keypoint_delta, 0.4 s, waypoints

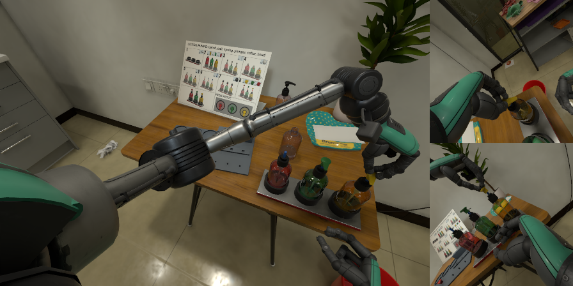R 238 486 158, -51 14 85, 86 0 51, 15, tips 15 32 124, 23 62 125, 6 62 125, -10 40 66, -21 39 60. L 338 361 256, 6 100 -2, -93 6 36, 0, tips 14 -39 123, 24 -56 125, 6 -52 122, -10 -41 59, -21 -40 54. Base. Head 27 39. Camera 1304, -4 71 71, 100 5 0

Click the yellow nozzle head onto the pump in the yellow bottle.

R500500500497500499505500503t501500500i500500500m500500500r501500500l500500499 L501510500498500500498500500t501497499i500502499m500498502r499499500l500500500 B500500500
